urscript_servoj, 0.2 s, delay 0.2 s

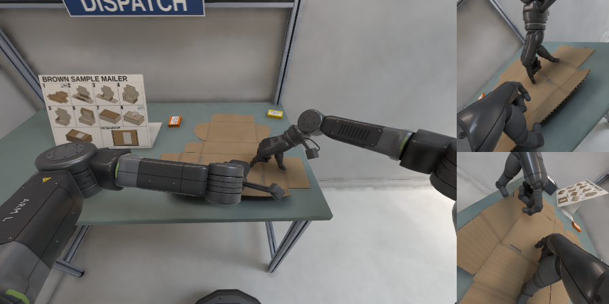R joints 89 41 -102 81 124 -51 -61, 518 -144 12, 2 3 -100, 10 99 3, 75, tips 12 -17 119, 13 102 124, 6 43 75, -10 40 66, -21 38 60. L joints 80 18 -91 118 35 -88 86, 411 -43 43, 9 -2 -100, -96 26 -10, 32, tips 16 -14 108, 16 -78 107, 6 -44 74, -10 -40 66, -21 -39 60. Torso joints 292. Base. Head -1 42. Camera 93 -2 507, 71 -1 -70, -1 -100 0
servoj([1.5611, 0.7243, -1.7723, 1.4090, 2.1563, -0.8976, -1.0574]) # right
rq_move(56) # right
set_thumb([0.012, -0.017, 0.119]) # right
set_index([0.013, 0.102, 0.124]) # right
set_middle([0.006, 0.043, 0.075]) # right
set_ring([-0.010, 0.040, 0.066]) # right
set_little([-0.021, 0.038, 0.060]) # right
servoj([1.4004, 0.3113, -1.5902, 2.0634, 0.6145, -1.5303, 1.4938]) # left
rq_move(169) # left
set_thumb([0.016, -0.014, 0.108]) # left
set_index([0.016, -0.078, 0.107]) # left
set_middle([0.006, -0.044, 0.074]) # left
set_ring([-0.010, -0.040, 0.066]) # left
set_little([-0.021, -0.039, 0.060]) # left
set_torso([0.292])
set_base([0.000, 0.000, 0.0000])
set_head([-0.0141, 0.7351])

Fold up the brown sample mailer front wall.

servoj([1.5533, 0.7094, -1.7893, 1.3980, 2.1439, -0.9091, -1.0561]) # right
rq_move(98) # right
set_thumb([0.016, -0.016, 0.120]) # right
set_index([0.020, 0.091, 0.127]) # right
set_middle([0.006, 0.044, 0.075]) # right
servoj([1.4261, 0.3163, -1.5560, 1.9138, 0.6615, -1.4255, 1.3825]) # left
rq_move(188) # left
set_thumb([0.015, -0.019, 0.105]) # left
set_ring([-0.011, -0.040, 0.066]) # left
set_head([-0.0152, 0.7345])
